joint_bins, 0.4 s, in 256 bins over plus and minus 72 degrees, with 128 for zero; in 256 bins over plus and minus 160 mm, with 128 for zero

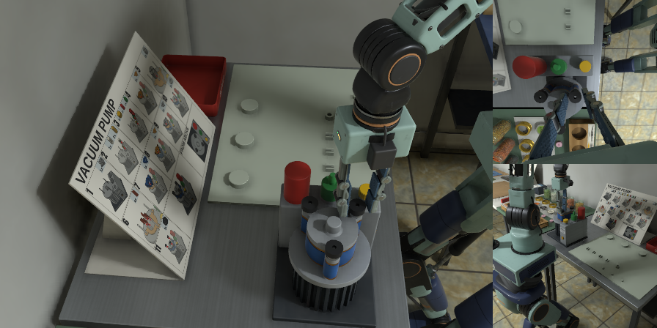R joints -20 8 -2 120 0 52 103, 394 117 210, 0 0 -100, -100 -7 0, 35. Torso joints 350. Base. Camera 602 641 873, -4 -68 -73, -100 9 -2

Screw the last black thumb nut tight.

135 128 135 128 127 129 50 65 128 128 128 128
